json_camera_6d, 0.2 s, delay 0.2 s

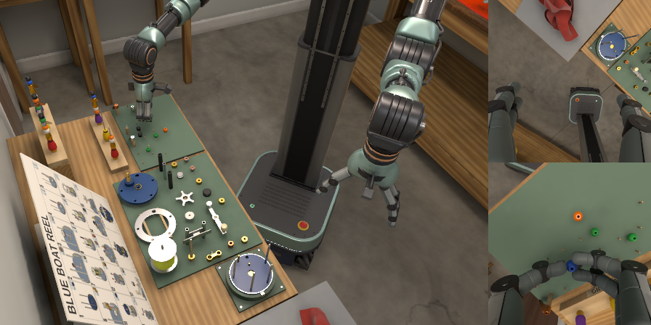R -303 -148 1377, -8 66 75, -3 75 -66, 5, tips 0 -12 129, 12 10 130, -12 10 130. L 226 82 879, -7 66 75, -92 -34 21, 126, tips 0 75 145, 12 -74 147, -12 -74 147. Base. Camera 1007, 7 -66 -75
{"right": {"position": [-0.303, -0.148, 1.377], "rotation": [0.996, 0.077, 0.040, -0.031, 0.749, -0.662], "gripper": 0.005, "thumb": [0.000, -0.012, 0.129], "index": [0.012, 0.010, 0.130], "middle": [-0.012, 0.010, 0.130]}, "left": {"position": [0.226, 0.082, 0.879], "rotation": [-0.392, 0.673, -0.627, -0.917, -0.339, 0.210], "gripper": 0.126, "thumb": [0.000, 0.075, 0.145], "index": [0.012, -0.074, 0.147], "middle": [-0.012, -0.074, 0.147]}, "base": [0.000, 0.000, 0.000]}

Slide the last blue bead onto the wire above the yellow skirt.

{"right": {"position": [-0.353, -0.165, 1.300], "rotation": [0.996, 0.075, 0.039, -0.031, 0.749, -0.662], "gripper": 0.000, "thumb": [0.000, -0.010, 0.127], "index": [0.012, 0.008, 0.129], "middle": [-0.012, 0.008, 0.129]}, "left": {"position": [0.225, 0.082, 0.879], "rotation": [-0.392, 0.672, -0.628, -0.917, -0.339, 0.210], "gripper": 0.126, "thumb": [0.000, 0.075, 0.145], "index": [0.012, -0.074, 0.147], "middle": [-0.012, -0.074, 0.147]}, "base": [0.000, 0.000, 0.000]}
